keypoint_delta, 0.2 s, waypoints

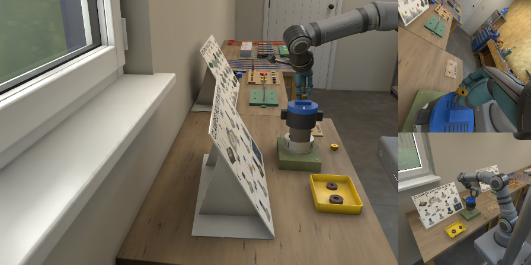R 318 371 1121, -1 100 -1, 63 1 78, 17, tips 13 24 104, 18 53 105, 3 53 105. Base. Camera 575, 0 40 91, 100 1 0

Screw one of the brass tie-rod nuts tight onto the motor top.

R499500499509501516496500487t503520493i499484494m501492497 B500500500
